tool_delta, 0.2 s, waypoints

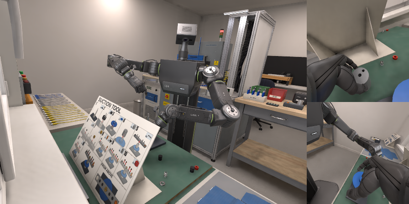R -51 211 941, 34 89 30, 67 0 -74, 39, tips 13 4 104, 13 75 105, 5 37 62, -8 33 55, -18 33 50. L -21 392 689, -29 92 26, 66 0 75, 27, tips 13 -11 105, 13 -63 105, 5 -38 53, -9 -36 47, -18 -35 43. Base. Camera 1273, 2 27 96, 100 -8 0

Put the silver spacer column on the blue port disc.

R500500500500500500501t500500500i500500500m500500500r500500500l500500499 L507504491498500504485t503474494i503527492m500500500r500500500l500500500 B500500500
